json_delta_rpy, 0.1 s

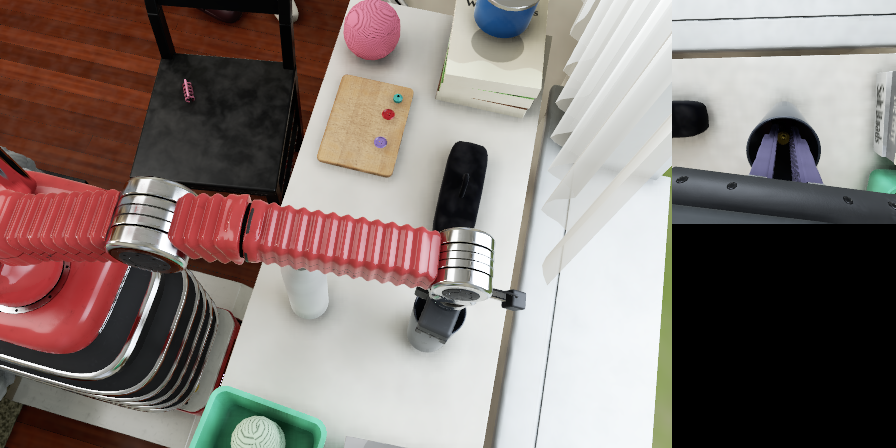R 785 82 120, 1 1 -100, -17 -99 -1, 18. Camera 699 -192 1113, -11 37 -92, 96 26 -1

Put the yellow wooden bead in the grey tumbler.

{"arm": {"position": {"x": 0.2, "y": -0.6, "z": -13.4}, "rotation": {"roll": 0.1, "pitch": 0.3, "yaw": 0.0}, "grip": 0.26}}
